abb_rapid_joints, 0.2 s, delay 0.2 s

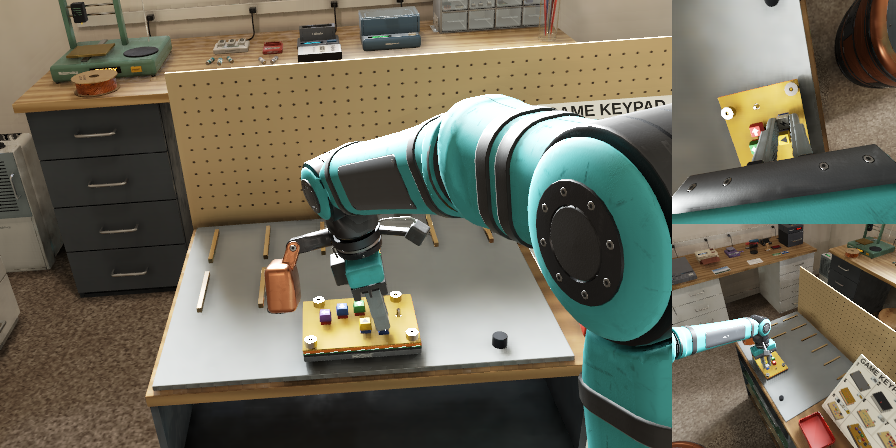R joints 3 9 106 -12 69 -66, 701 -79 801, -8 -19 -98, -92 39 0, 17. Base. Camera -30 287 1412, 81 -34 -49, -42 -91 -6
MoveAbsJ [3.2,9.4,106.2,-11.9,68.7,-65.8], vmax, fine, tool0;
g_MoveTo 17.1;
Set_base [0.0,0.0,0.0];

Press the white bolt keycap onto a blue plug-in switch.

MoveAbsJ [3.3,9.5,106.4,-11.9,68.4,-65.8], vmax, fine, tool0;
g_MoveTo 7.1;
Set_base [0.1,0.0,0.0];
